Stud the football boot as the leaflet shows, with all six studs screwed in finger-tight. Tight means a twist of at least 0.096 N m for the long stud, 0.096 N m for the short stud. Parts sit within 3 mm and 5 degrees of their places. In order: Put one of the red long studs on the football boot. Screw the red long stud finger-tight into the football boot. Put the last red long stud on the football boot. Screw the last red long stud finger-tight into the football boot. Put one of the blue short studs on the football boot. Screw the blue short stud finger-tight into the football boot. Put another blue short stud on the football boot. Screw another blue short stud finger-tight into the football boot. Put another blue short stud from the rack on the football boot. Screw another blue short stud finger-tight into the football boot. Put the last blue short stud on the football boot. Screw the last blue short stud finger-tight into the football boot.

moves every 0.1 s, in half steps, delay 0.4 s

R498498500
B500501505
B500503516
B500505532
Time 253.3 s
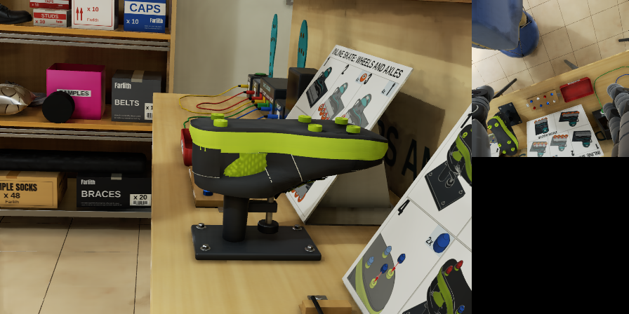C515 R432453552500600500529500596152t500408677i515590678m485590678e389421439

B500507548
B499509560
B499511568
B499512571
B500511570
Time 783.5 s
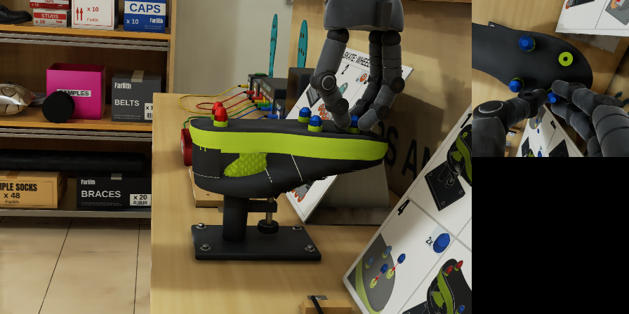C515 R542536456500600500593499537004t500485677i515511678m485512678e459445380

Rt500501500i500499500m500499500
Rt500499500i500501500m500501500
Rt500497500i500503500m500503500
R496498503t500496500i500504500m500504500
Ri500505500m500504500
Rm500504500
hold
R497496501500496500500m500501500
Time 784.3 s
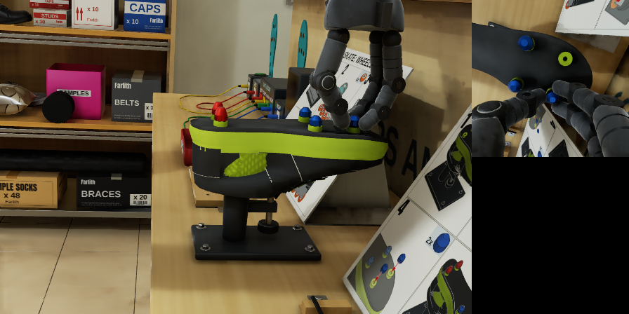C515 R542537456500600500593500537008t500483677i515512678m485513678e460445380

R497496501500484500500i500501500m500501500
R499496502500468500500i500501500
R499498502500450500500i500501500e491490509
R498498499501434498500i500501500
R498496499501416498500e480482513
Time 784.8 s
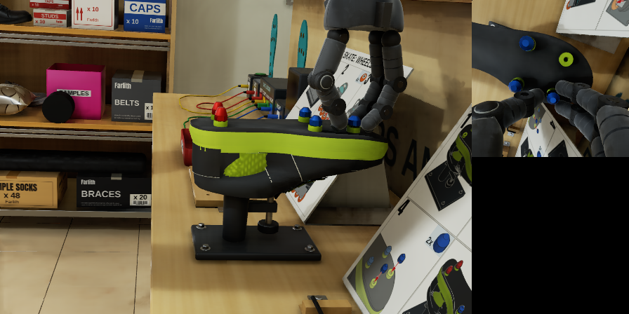C515 R542536456500600500592500540015t500480677i515517678m485518678e459445380

R499496497500404500500
R499496502498398499500
R501496503499398497500e479478523
R502498501501396498500
R500496500500398500500e476476526
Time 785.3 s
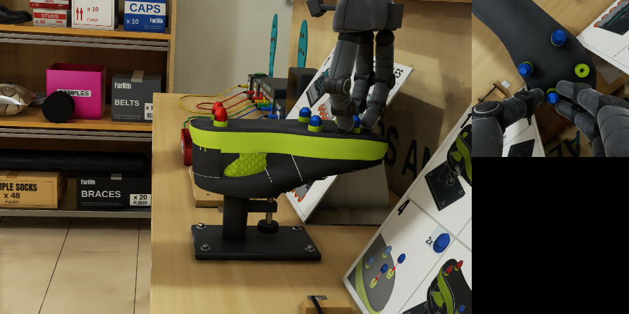C515 R542537456500600501554499584015t500480677i515518678m485518678e456441382

R499498502500398500500
R500496504501400498500e474478530
R498498504501400498500e482486522
R499496502499402497500e495494511
R501496503499404497500e504502502
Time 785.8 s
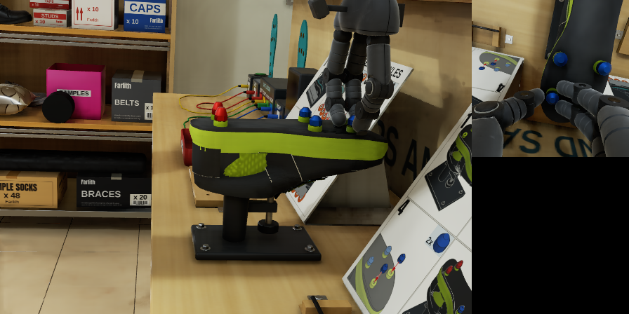C515 R543536455499600500464499593016t500480677i515518678m485518678e449435389

R501498503500404500500e506504501
R498498504500404500500e506504501
R497496505500402500500e504502500
R497496505501402498500e504502500
R498498504501402498500e504502500
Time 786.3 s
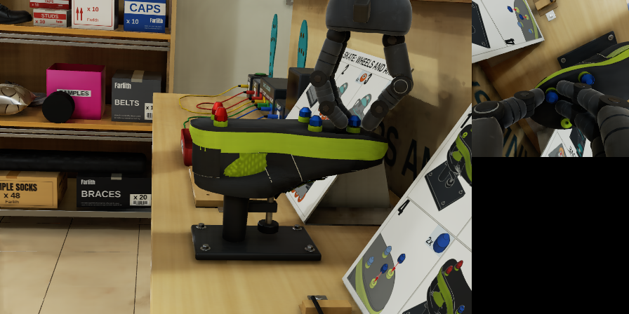C515 R543536456500600500404500529016t500480677i515518678m485518678e445431394

R496498503500402500500e504504500
R496498503498404499500e506504501
R496498503499404497500e504502500
R496496503501402498500e504502500
R496496503500402500500e504502500
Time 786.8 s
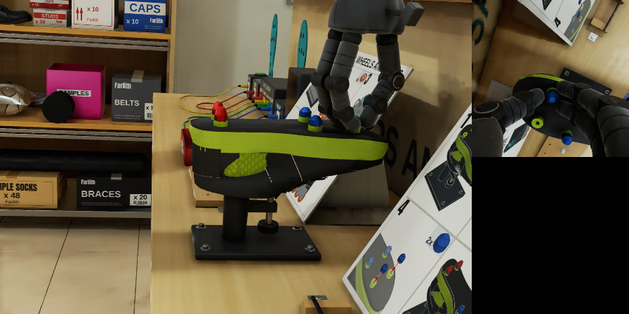C515 R544536456500600501417500444016t500480677i515518678m485518678e445431394

R496498503500404500500e504504500
R495498502500412500500e512508490
R495496502500422500500e522518478
R496496500500440500500e526522475
R497498501500458500500e523520480
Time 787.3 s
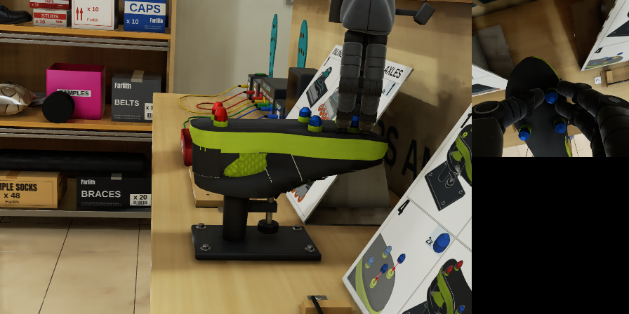C515 R543536457500600500492500400016t500480677i515518678m485518678e445431394

R496496503500474500500e521516486
Re519514489
R496496503498498499500
hold
hold
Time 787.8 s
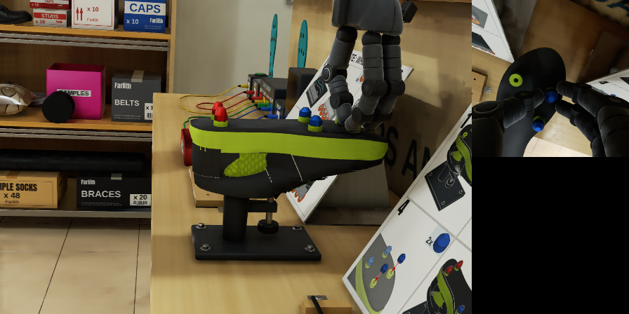C515 R543536457500600501547501412016t500480677i515518678m485518678e448434390

hold
Rt500502500i500499500m500499500
Rt500506500i500495500m500495500e513510493
R499498502
Rt500506500i500495500m500495500e515512492
Rt500501499i500495500m500495500
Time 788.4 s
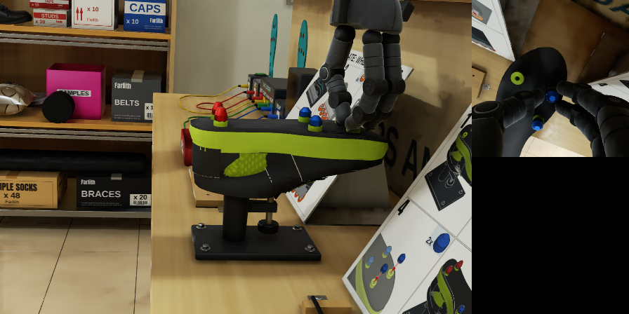C515 R543536457500600500549500413016t500480677i515518678m485518678e450435389

R499498502500508500500i500499500m500495500e518514491
R499498502500520500500m500495500
R499498502500536500500t500503499i500498499m500499499
R498498504500554500500t500506498i500495498m500498498
R500498504500572500500t500509497i500494498m500496498e519516494
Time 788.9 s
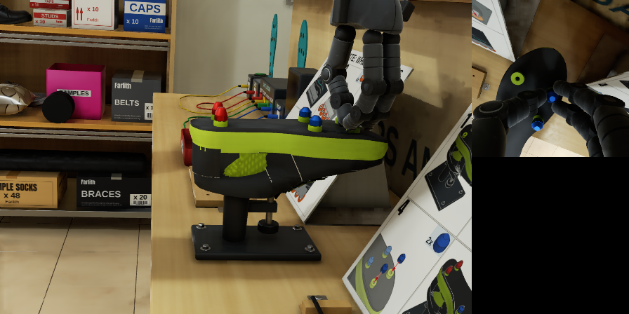C515 R543536457500600500549500413007t500483678i515513679m485513678e452437387

R501498503500588500500t500509497i500493498m500494498
R499496502500598500500i500494498
R500498500500602500500
R500498500499602502500e526522488
R500496500499600502500
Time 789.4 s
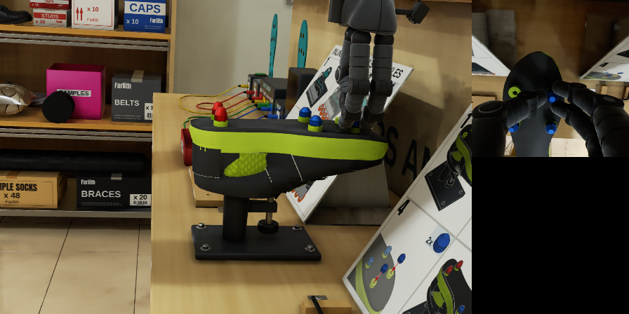C515 R543536457500600500503500400005t500484677i515512678m485511678e455440384

R498496499500602500500
R498498499500602500500e522526487
R498498499500602500500
R498496499499602502500
R496498498499600502500e517518493
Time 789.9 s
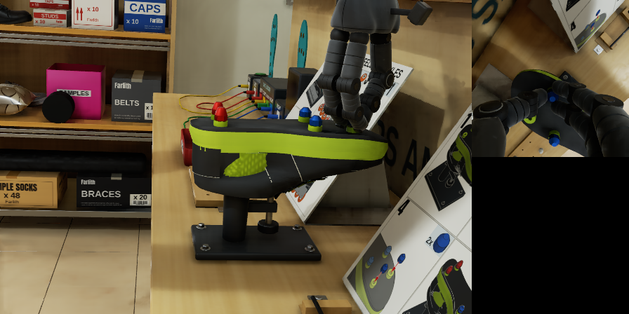C515 R544536456500600500422500437004t500485677i515512678m485511678e461446380

R496498500500598500500e509510496
R496496500500596500500e504504497
R496496500500596500500e503504499
R496496500499596502500e504502502
R495496502499598502500e502502501
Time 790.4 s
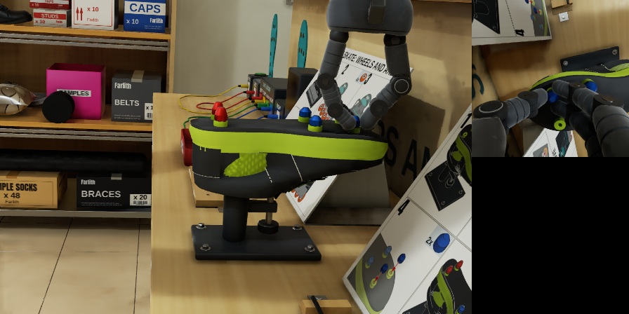C515 R544536456500600501403500524004t500485677i515511678m485511678e466452377

R495496502500596500500e503504499
R495496502500596500500e502504496
R495498502500596500500e504504497
R496498503500596500500e503502499
R496496504500598500500e503504499
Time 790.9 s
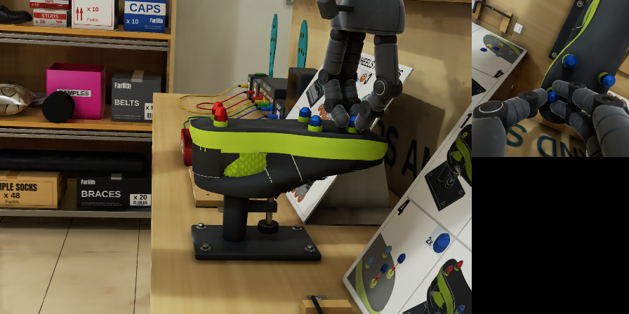C515 R543536455500600500458500591004t500485677i515511678m485511678e466452376

R496496504502598501500e504504500
R496498504502594501500e502502501
R497498505500584500500e488484510
R497498505500570500500e474470521
R497498505500552500500e472470520
